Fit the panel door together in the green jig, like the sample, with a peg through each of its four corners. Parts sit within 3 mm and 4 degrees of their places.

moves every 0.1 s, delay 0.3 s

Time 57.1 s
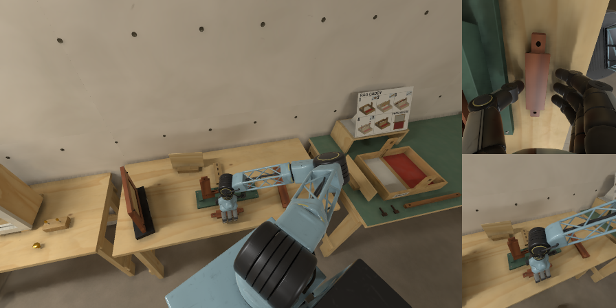C548 R493786397500600499520500402058t500458676i530539678m500539678r470539678e594664379

hold
hold
hold
Rt500503500i500497500m500496500r500497500
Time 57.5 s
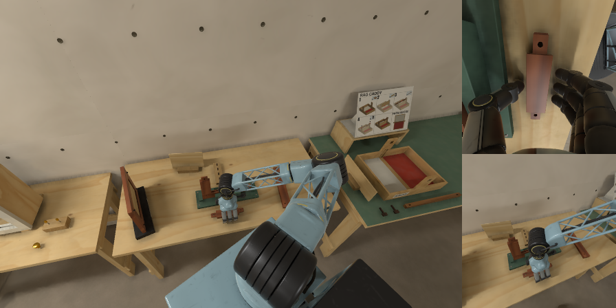C548 R493788398500600499521499402058t500459676i530539678m500539678r470539678e594665380

Rt500505500i500496500m500494500r500495500
Ri500496500
R500501499t500505500i500496500m500494500r500495500
Rt500505500i500496500m500494500r500496500
Rt500505500i500496500m500494500r500496500
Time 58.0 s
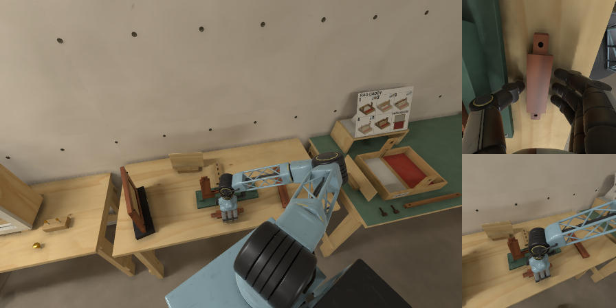C548 R493788398500600499521499402052t500460676i530536678m500535678r470536678e594665380

Rt500505500i500496500m500494500r500496500
Rt500502500i500496501m500498500r500496501
Rt500500499i500496500m500500499r500496500
Ri500495500r500495500
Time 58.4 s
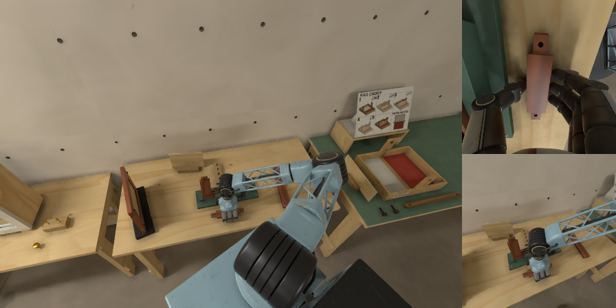C548 R493788398500600499521499402043t500464676i530532678m500529678r470531678e594665380

Rt500501500i500499500m500499500r500499500
Rt500509498i500497499m500494499r500497499
Rt500518496i500493498m500490498r500493498
Rt500524493i500490497m500488497r500489497
Ri500490497
